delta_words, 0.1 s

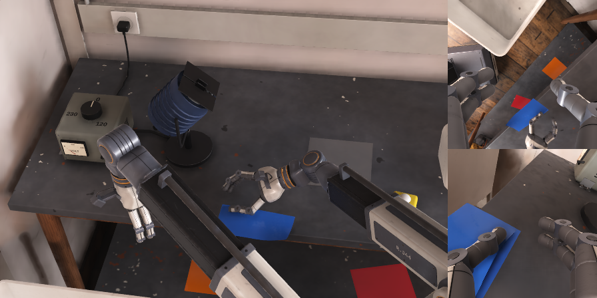R -60 1425 1167, -90 44 -2, -18 -34 92, 40, tips 0 -29 146, 12 28 146, -12 28 146. L -261 1211 935, 0 100 0, -44 0 90, 70, tips 0 45 145, 12 -43 147, -12 -43 147. Camera 1453, -4 73 69, 100 6 0

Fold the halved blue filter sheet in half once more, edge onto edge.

R right 14 up 1 close 1t500500500i500500500m500500500 L right 0t500500500i500500500m500500500
